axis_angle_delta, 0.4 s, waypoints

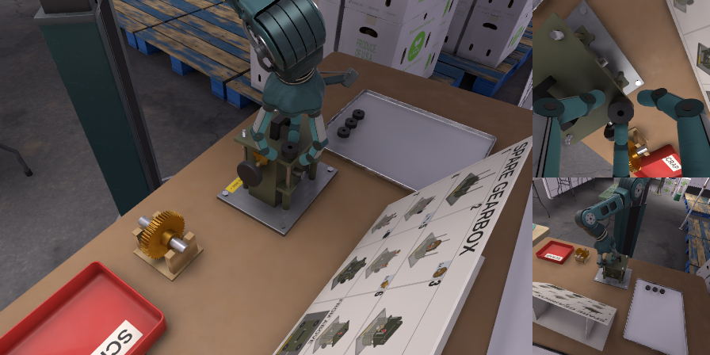R 256 -432 166, 0 0 -100, -40 -91 0, 46, tips 0 -31 152, 27 15 153, -28 16 152. Base. Camera 120 -893 571, 14 69 -70, 98 -19 1

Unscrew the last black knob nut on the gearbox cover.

position: -0.1 0.0 -0.1; rotation: 0.00 0.01 -1.00 27.5; thumb: 0.0 0.0 0.0; index: 0.0 0.0 0.0; middle: 0.0 0.0 0.0
base: 0.0 0.0 0.0
